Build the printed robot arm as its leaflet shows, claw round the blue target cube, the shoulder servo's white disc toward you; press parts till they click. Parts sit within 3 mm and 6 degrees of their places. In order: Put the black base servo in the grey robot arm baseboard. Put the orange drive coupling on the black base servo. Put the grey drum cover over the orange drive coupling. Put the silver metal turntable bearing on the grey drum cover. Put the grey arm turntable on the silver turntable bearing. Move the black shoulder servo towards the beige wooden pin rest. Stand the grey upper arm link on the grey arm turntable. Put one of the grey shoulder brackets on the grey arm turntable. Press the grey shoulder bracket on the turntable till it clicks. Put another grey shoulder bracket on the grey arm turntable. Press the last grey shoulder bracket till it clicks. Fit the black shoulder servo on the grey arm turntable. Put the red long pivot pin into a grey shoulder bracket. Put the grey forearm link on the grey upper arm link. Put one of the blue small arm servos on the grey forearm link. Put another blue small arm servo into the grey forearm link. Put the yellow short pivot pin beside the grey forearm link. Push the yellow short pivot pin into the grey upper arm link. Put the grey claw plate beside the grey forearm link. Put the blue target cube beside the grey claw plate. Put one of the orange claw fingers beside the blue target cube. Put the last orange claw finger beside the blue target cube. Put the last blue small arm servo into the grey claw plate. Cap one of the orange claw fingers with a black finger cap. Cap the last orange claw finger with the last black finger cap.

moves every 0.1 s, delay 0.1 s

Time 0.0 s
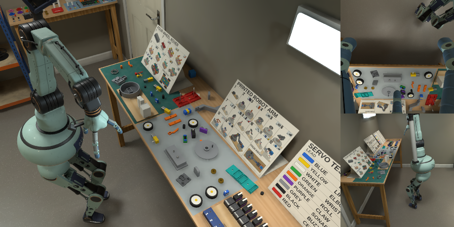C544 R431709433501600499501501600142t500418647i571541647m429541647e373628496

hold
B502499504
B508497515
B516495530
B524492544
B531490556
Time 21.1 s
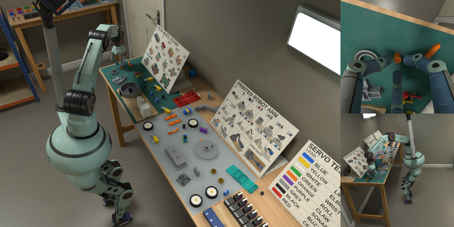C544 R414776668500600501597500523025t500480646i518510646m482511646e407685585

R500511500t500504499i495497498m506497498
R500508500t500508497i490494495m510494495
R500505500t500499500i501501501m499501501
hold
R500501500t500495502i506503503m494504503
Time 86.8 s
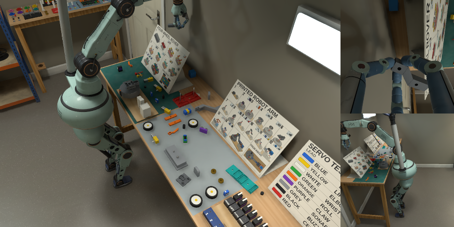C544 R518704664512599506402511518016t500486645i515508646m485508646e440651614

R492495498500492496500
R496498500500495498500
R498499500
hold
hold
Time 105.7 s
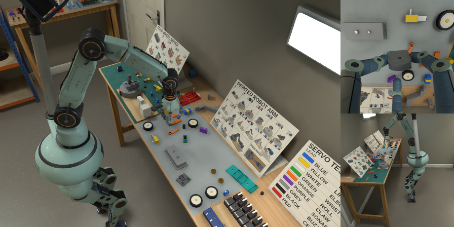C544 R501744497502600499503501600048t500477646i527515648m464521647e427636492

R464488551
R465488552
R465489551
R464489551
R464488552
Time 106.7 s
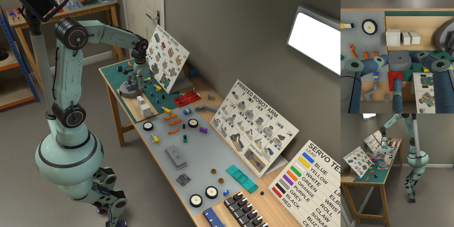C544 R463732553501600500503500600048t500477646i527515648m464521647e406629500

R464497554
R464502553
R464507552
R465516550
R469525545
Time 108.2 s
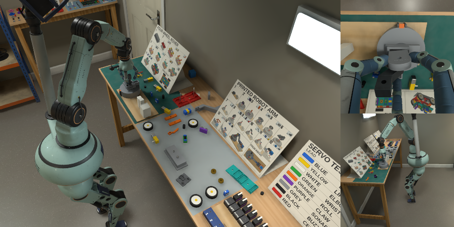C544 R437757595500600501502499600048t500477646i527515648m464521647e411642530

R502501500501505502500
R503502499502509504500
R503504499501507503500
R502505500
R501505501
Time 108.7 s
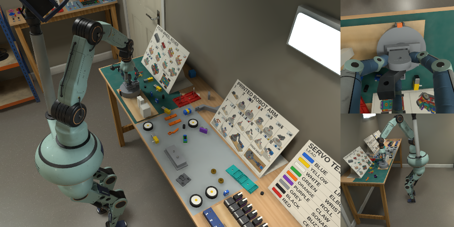C544 R438758594497600503511498599048t500477646i527515648m464521647e413642529

R500503500
R500503500
R500503500
R500503500
R500503500
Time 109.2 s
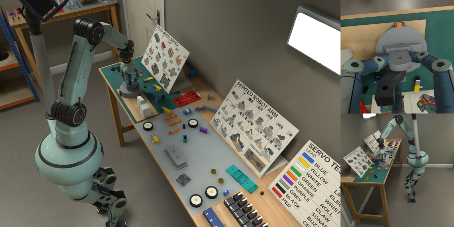C544 R438760595497600503511498599048t500477646i527515648m464521647e413643531

hold
hold
hold
R501501500501500501500
R501502499502499502500
R500503499
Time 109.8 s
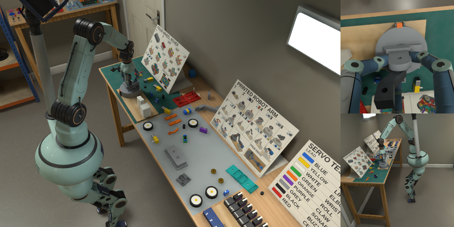C544 R438760595496600503511497599048t500477646i527515648m464521647e414643531

R500504500
R500504500
hold
hold
R500501500t500499501i496495499
R500500500t500499500i499500500
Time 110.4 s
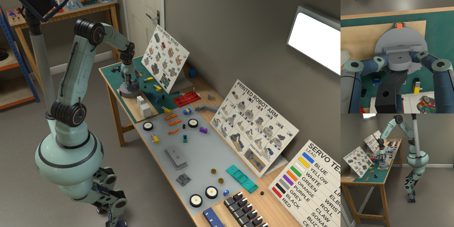C544 R438761595495600505510496599048t500477646i527515648m464521647e414644531

R500500500t500498500i502501500m498501500
R500500500t500497500i504502500m496502500
Rt500486500i510505499m492504500
R500499500t500485500m496502500
R500495500t500489500i504503499m501500500
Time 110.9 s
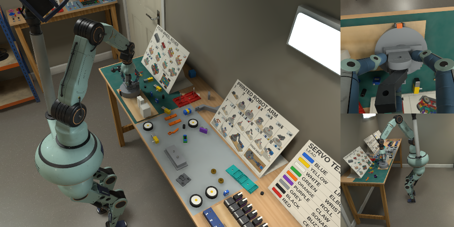C544 R438761595495600505510496599063t500467646i533519648m459523647e414643531

R500489499t500496500m505497500
R500481497m507496500
R502476494i499500499
R507482488
R512493484
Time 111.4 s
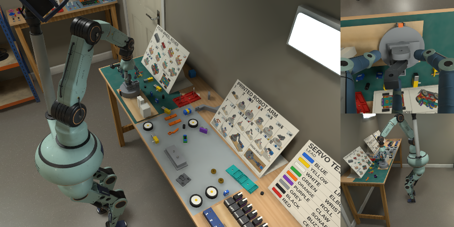C544 R439753593495600505510496599065t500460646i535520647m464520647e412640526

R511501487
R508505492
hold
hold
hold
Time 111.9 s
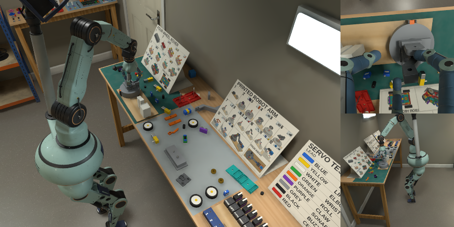C544 R442753588495600505510496599064t500460646i535520646m465520647e413639523

R500502500
R500505500
R500507500
R500508500i500500501
R500509500
R501510499
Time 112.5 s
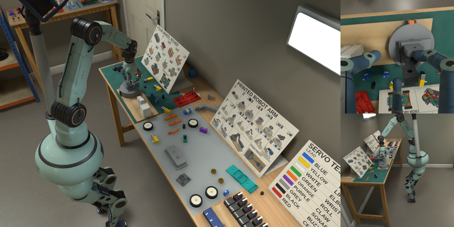C544 R442754588494600505510495599064t500460646i535520645m465520647e414639524

Ri500500503
R500509499
hold
Ri499499504
hold
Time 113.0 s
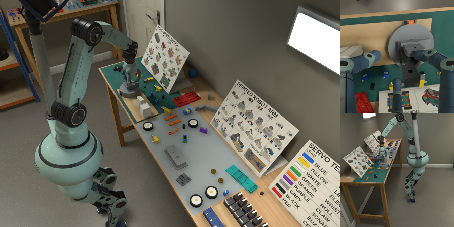C544 R442754588493600507510494599064t500460646i535520645m465520647e414639523

R500498500499500500500
R499494499
R497485498499500499500
R495471497i500500499
R496463497i500500498
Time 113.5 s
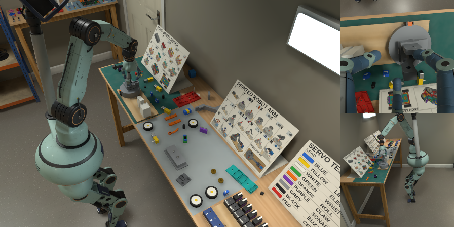C544 R442750587492600506510494599064t500460646i535520649m465520647e413638521

R498464499
R500471500
R500481500
R500489500
hold
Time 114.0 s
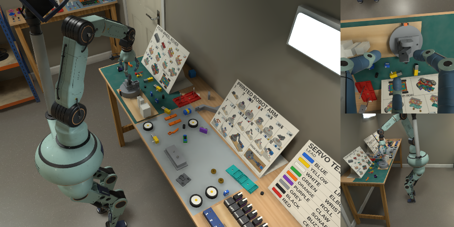C544 R441734586493600506510495599064t500460646i535520647m465520647e408634514

hold
hold
B502502500
R500500500 B509507500
B518514500
B527521500
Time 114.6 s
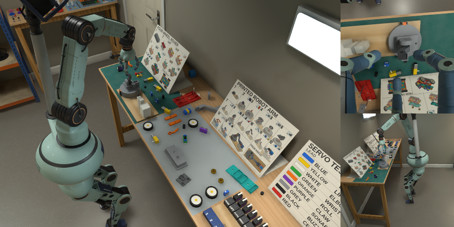C544 R441733588493600506510494599064t500460646i535520647m465520647e409633516

B535527500
B540531500
B543533500
B542533500
B539531500
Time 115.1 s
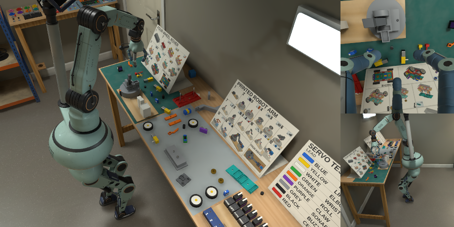C544 R451734610493600506510495599064t500460646i535520647m465520647e418633537

B535527500
B528521501
B519515501
B510508500
hold
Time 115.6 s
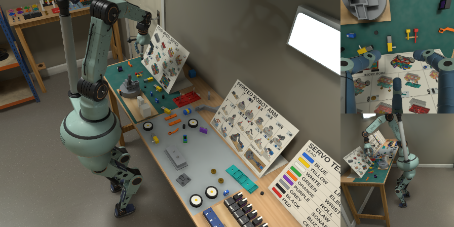C544 R460734631493600506510495599064t500460646i535520647m465520647e427633557

hold
hold
hold
hold
hold
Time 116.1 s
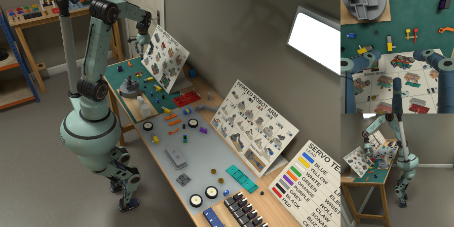C544 R460734630493600506510495599064t500460646i535520647m465520647e427633558

hold
R503496498t500498500i502501500m499501500
R507493496
R516494488500501500500
R525499478500502500500m499501500
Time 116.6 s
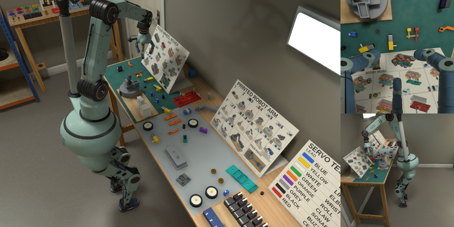C544 R462732629493600506510495599066t500459646i536520647m465520647e427633557

R530506466499504500500
R532511455499507499500
R532513449499508499500
R532513448498508499500
R535515450498509499500
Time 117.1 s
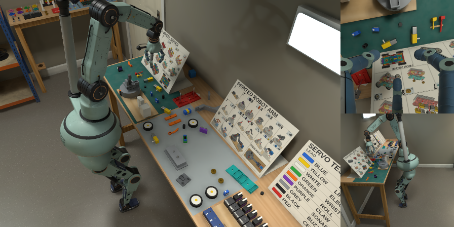C544 R478736607494600506521495598067t500458646i536521647m464521647e429632550

R538516452498510498500
R542517456497510498500
R546517462497510499500
R551517470498510499500
R556518477498510498500
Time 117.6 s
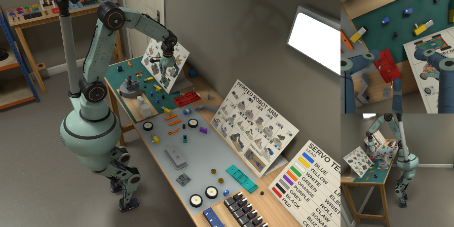C544 R500745583496600504538498592067t500458646i536520647m464521647e437634547

R559518486498510498500
R559517494498510498500
R561516502499510498500
R562516508499510498500
R561516513499509498500
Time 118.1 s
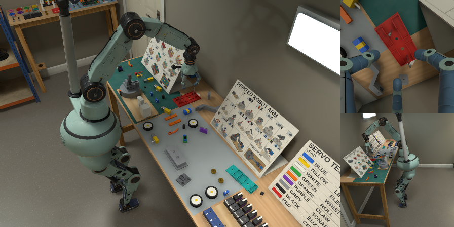C544 R532754578498600502554500584067t500458646i536520647m464521647e459647551

R559516514499508497500
R556516513499507497500
R551516511500506498500
R541517506500504499500
R529518501500503498500
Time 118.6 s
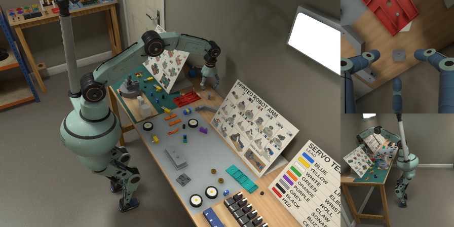C544 R561762583499600501565500576067t500458646i536520647m464521647e480674556

R517516499
R508511500
R503506501
hold
R500500500500500500500
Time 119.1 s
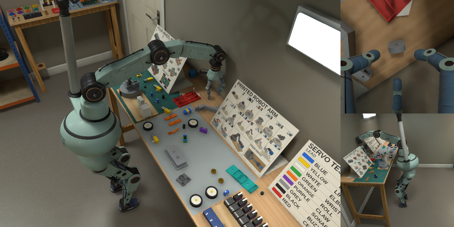C544 R568768582501600500566499575067t500458646i536520647m464521647e486686556

hold
hold
R499500501500496500500
R499501501500493500500
R498506501500492500500
R498513501500492500500
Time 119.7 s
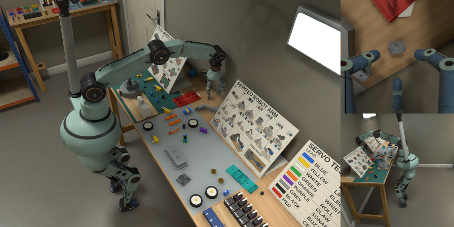C544 R568768583501600500561499579067t500458646i536520647m464521647e486686556

R499517501500494500500
R500518500500496500500
R500517500
R500514500
R500511500
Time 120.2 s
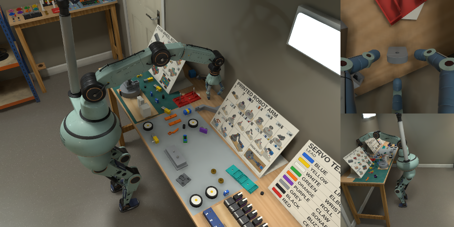C544 R567777583501600500555499584067t500458646i536520647m464521647e487689557

R500507500
hold
R500501500
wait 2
Rt500508500i494497500
Rt500506501i495498501
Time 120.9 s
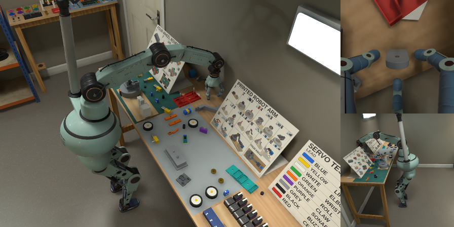C544 R567779583501600500555499584067t500458646i536520647m464521647e488691557

Rt500506501i495498501
Rt500507501i495497501
Rt500508500i494497500
Rt500508499i494496499
Rt500506499i494496499
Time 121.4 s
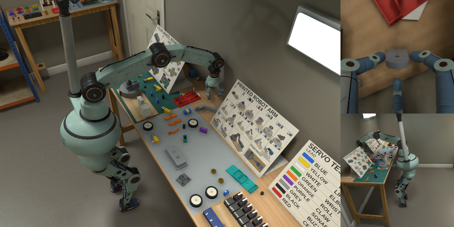C544 R567779583501600500555499584054t500469647i529517648m464521647e488691557

Ri494497499
Rt500505500i494496499
Rt500506500
Rt500508499i495494499
Rt500508498i495492498
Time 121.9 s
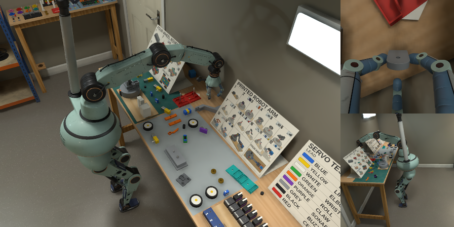C544 R567779583501600500555499584048t500474647i524516648m464521647e488691557

R500499500t500508497i495490497
R500494500t500507496
R500487500
R500475500
R498465500500501500500
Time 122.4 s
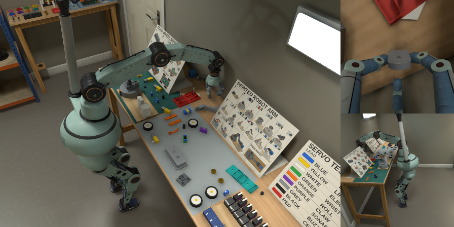C544 R567777583501600501555499584048t500476646i526515648m464521647e487689557

R489460498500505500500
R478461496500510500500
R464466494500518500500
R451471491500527501500
R443476490500533501500
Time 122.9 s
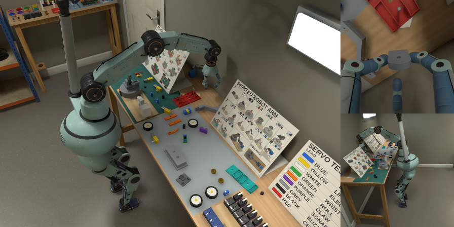C544 R558757582502600501567498574048t500476646i526515648m464521647e478670555

R439479490500536501500
R437483491500537501500
R436485493500538501500
R435486496500539502500
R435486499500539502500
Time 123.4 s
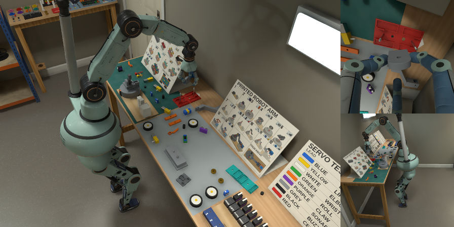C544 R526747577502600501598498518048t500476646i526515648m464521647e453643549

R437486502499539502500
R436486505499539501500
R437486509500538501500
R437487513500538501500
R438489516500538501500
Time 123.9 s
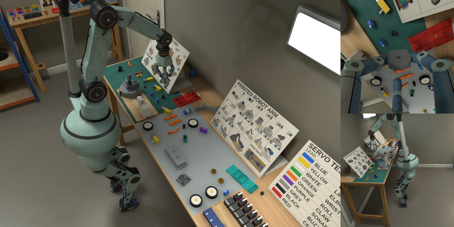C544 R491739580502600500585499448048t500476646i526515648m464521647e427629542

R438491519500538501500
R438494521501538502500
R440498522501537502500
R444505521500533501500
R450513520500528501500
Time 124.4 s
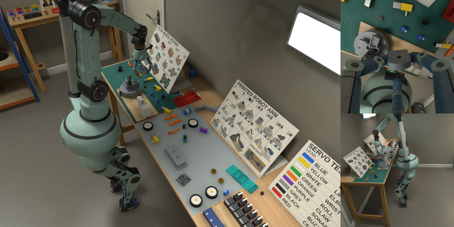C544 R458736590502600500532500405048t500476646i526515648m464521647e412626532

R462524516501521501500
R475533511501514501500
R486537506
R494534502500503501500
R498525500
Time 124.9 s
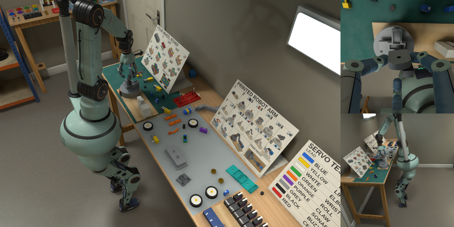C544 R440749597501600500498500400048t500476646i526515648m464521647e416627539

R499515500
R499507500
hold
hold
hold
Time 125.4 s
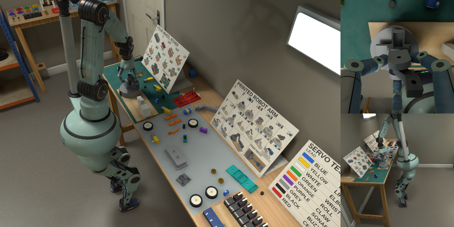C544 R439757597501600500497500400048t500476646i526515648m464521647e419628545

R499501501499505498500
R499502501497509497500
R499503500
R499504500499502500500
R499504500
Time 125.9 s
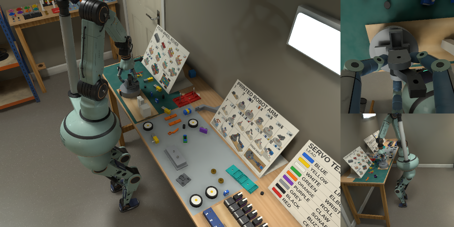C544 R439758597503600497489498401048t500476646i526515648m464521647e419628547

R500503500
hold
hold
hold
R500499500
R500497500
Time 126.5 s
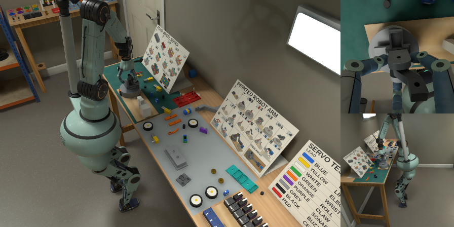C544 R439759597503600497489497401048t500476646i526515648m464521647e420629548

hold
hold
hold
R500501500
hold
R500501500
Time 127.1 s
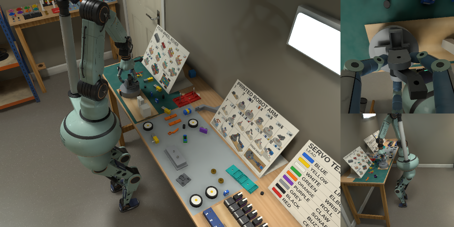C544 R439759597503600497489497401048t500476646i526515648m464521647e420629547

hold
hold
hold
R500499500
R500497500
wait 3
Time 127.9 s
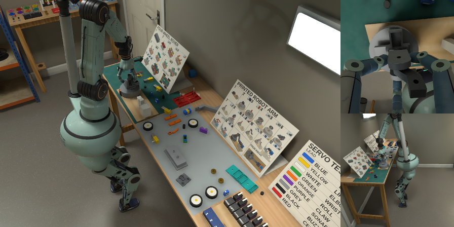C544 R439758597503600497489497401048t500476646i526515648m464521647e419629547

R500501500499499500500
R499501499
hold
R500500500
hold
hold
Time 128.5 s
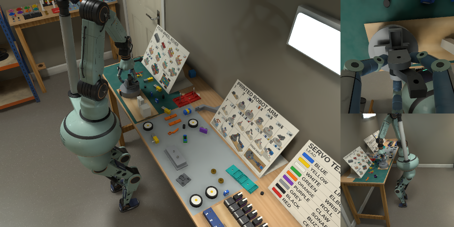C544 R439758597503600496490496401048t500476646i526515648m464521647e420629547

R500499500
R500498500
R500498500
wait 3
R500501500
hold
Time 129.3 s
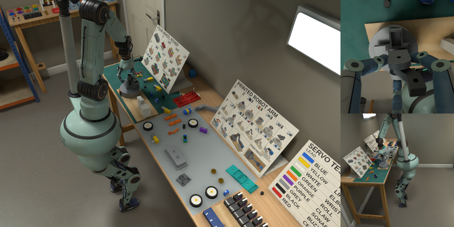C544 R439758597503600496490497401048t500476646i526515648m464521647e419628547

hold
hold
R500499500
R500498500
R500498500
hold
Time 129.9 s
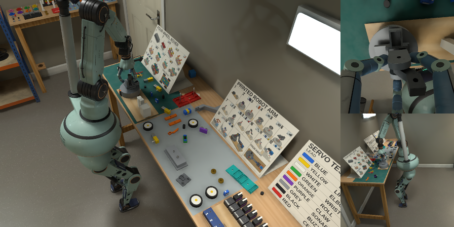C544 R439757597503600496490496401048t500476646i526515648m464521647e419628547

hold
R500501500
R500502500500501500500
hold
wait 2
R500498500
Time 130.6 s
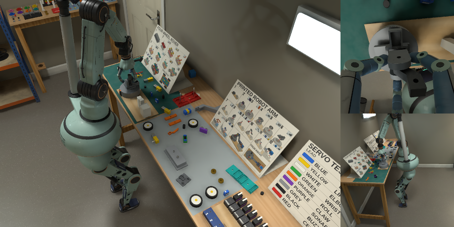C544 R439758597503600496489496401048t500476646i526515648m464521647e419629547

R500497500
hold
hold
hold
R500495500
R501489500
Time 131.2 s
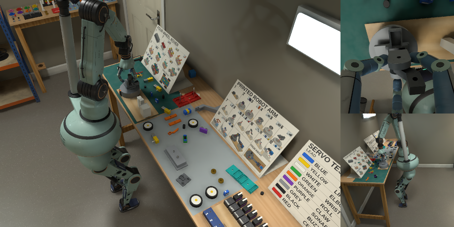C544 R439757597503600496489496401048t500476646i526515648m464521647e419628546

R502480501
R502472501
R501464500
R500461500
R500464500
